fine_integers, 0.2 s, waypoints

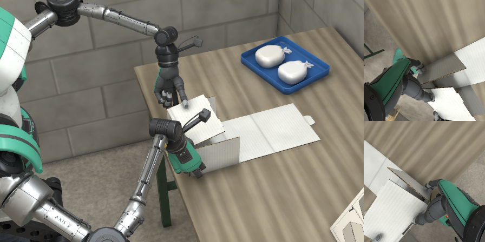R 527 -72 82, 19 79 -58, 29 -62 -73, 87, tips 16 -4 124, 24 98 125, 7 98 125, -10 40 66, -21 39 60. L 546 96 93, 4 -86 -51, 21 -49 85, 74, tips 14 0 125, 24 -91 126, 6 -86 125, -9 -40 64, -21 -40 57. Base. Camera 239 -1237 1253, 17 73 -66, 96 -27 -5
52718,-7228,8242,-22106,-2224,-3799,8738,1583,-445,12432,2366,9822,12536,669,9765,12536,-1019,3987,6595,-2113,3916,5960,54644,9568,9278,20920,2397,-844,7373,1444,43,12544,2378,-9069,12628,642,-8589,12472,-932,-4044,6396,-2144,-3987,5710,0,0,0

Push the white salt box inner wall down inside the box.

52763,-7419,7536,-22290,-2220,-3740,7252,1106,1465,12541,2396,9754,12574,667,9746,12533,-1022,3975,6586,-2162,3922,5900,54701,9616,8472,21022,2420,-845,7266,1460,-32,12557,2382,-9050,12630,638,-8604,12472,-926,-4047,6365,-2126,-3991,5710,-10,0,0
